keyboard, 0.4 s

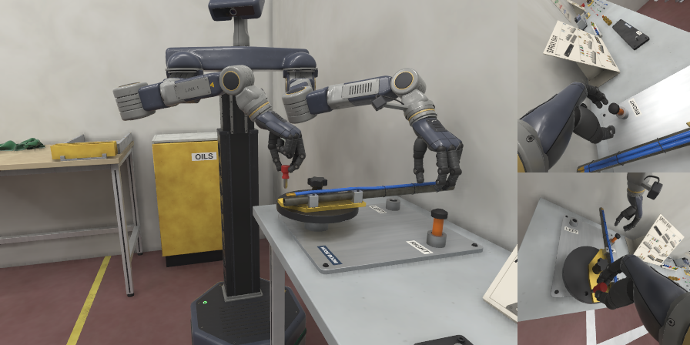R 63 190 816, 0 100 0, 96 0 -27, 13, tips 15 33 124, 23 59 126, 7 62 125, -10 43 56, -22 42 51. L 378 209 727, 0 100 -1, -30 1 96, 46, tips 15 -16 124, 24 -77 125, 6 -77 125, -10 -40 66, -22 -40 59. Base. Camera 345, 0 24 97, 100 1 0

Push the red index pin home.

R> x12 thumb -1 -1 0 index 1 0 -1 L> a11 r3 w35 e3
